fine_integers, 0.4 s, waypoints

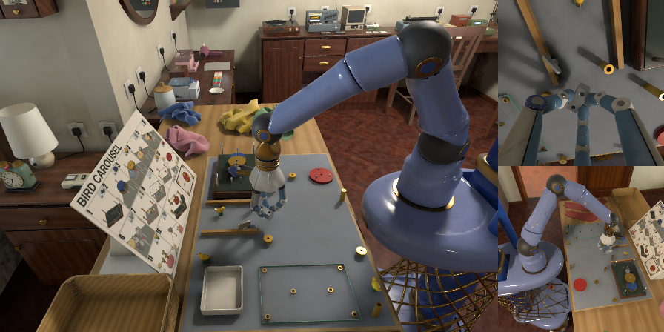R 512 42 61, 0 0 -100, -71 -71 0, 15, tips 0 -20 147, 10 9 144, -9 10 144. Base. Camera 554 653 648, 0 -81 -58, -100 1 -3
51224,4232,6139,-29002,12014,-47,1497,0,-1979,14726,976,932,14412,-906,956,14440,0,0,0

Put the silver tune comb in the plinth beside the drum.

52861,1390,11064,-29988,9044,110,30,0,-859,14225,531,339,14099,-437,327,14110,23,-9,5
